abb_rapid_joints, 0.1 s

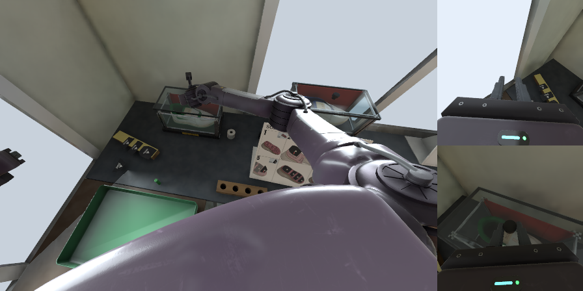R joints 64 21 -79 60 -23 -39 -86, 766 -105 1071, 76 0 -64, 0 -100 0, 27. L joints -2 32 35 119 -64 -56 -106, 524 474 1224, 77 28 -58, 34 -94 0, 24. Torso joints 930. Base. Camera 122 -22 1626, 49 -19 -85, -35 -94 0
T_ROB_R: MoveAbsJ [64.1,20.8,-78.9,59.6,-23.1,-39.5,-85.7], vmax, fine, tool0;
T_ROB_R: g_MoveTo 26.8;
T_ROB_L: MoveAbsJ [-1.9,32.2,34.9,118.9,-64.0,-56.4,-106.4], vmax, fine, tool0;
T_ROB_L: g_MoveTo 24.3;
Set_torso [930.1];
Set_base [0.0,0.0,0.0];

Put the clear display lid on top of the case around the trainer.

T_ROB_R: MoveAbsJ [63.7,20.6,-79.8,59.3,-21.6,-39.4,-86.0], vmax, fine, tool0;
T_ROB_R: g_MoveTo 0.0;
Set_base [0.1,-0.1,0.0];
